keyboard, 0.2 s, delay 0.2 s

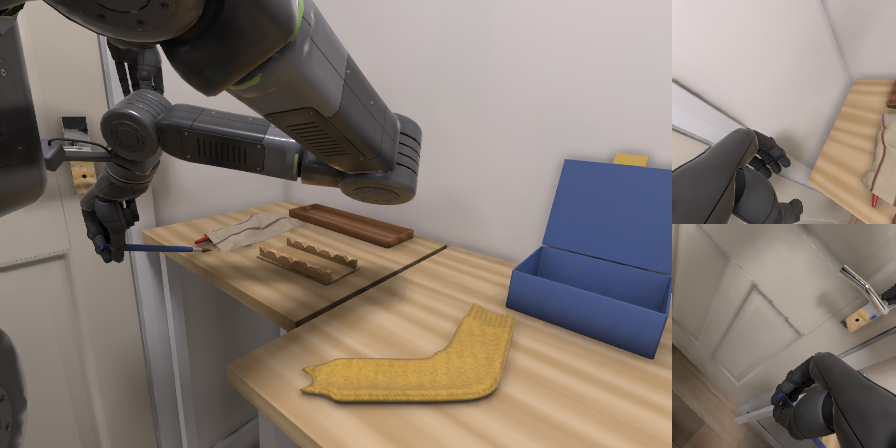R -333 226 533, 3 100 3, -84 1 54, 0, tips 15 41 123, 23 52 125, 6 52 125, -10 42 58, -22 41 53. L -331 12 705, -1 100 0, 27 0 -96, 40, tips 15 -19 124, 21 -74 125, 4 -75 125, -12 -75 122, -28 -77 109. Base. Camera 273, 1 30 95, 100 -3 0

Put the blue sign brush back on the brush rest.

R> d30 r2 w6 i2 l2 thumb 1 5 -3 index -1 -3 -2 middle 0 -4 -2 ring 0 0 -2 little 0 1 -1
